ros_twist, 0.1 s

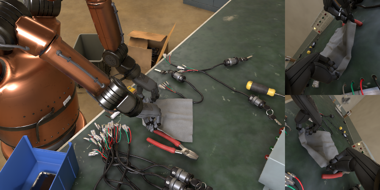R 556 99 52, 0 0 -100, 54 84 0, 0, tips 11 34 106, 15 44 106, 3 42 106, -11 38 102. L 463 212 13, 1 1 -100, -93 -36 -1, 10, tips 12 -27 104, 18 -50 105, 4 -50 105, -10 -49 103. Camera 933 -371 755, -47 55 -69, 79 61 -5

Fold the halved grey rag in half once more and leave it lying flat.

right_twist: {linear: {x: 0.000, y: 0.000, z: 0.000}, angular: {x: 0.00, y: 0.00, z: 0.00}}
right_gripper: {position: 0.001}
right_thumb: {thumb_x: 0.000, thumb_y: 0.000, thumb_z: 0.000}
right_index: {index_x: 0.000, index_y: 0.000, index_z: 0.000}
right_middle: {middle_x: 0.000, middle_y: 0.000, middle_z: 0.000}
right_ring: {ring_x: 0.000, ring_y: 0.000, ring_z: 0.000}
left_twist: {linear: {x: -0.004, y: 0.005, z: -0.002}, angular: {x: 0.00, y: 0.00, z: 0.00}}
left_gripper: {position: 0.004}
left_thumb: {thumb_x: 0.000, thumb_y: -0.012, thumb_z: 0.000}
left_index: {index_x: 0.000, index_y: 0.019, index_z: 0.001}
left_middle: {middle_x: 0.000, middle_y: 0.011, middle_z: 0.000}
left_ring: {ring_x: 0.000, ring_y: 0.016, ring_z: -0.004}
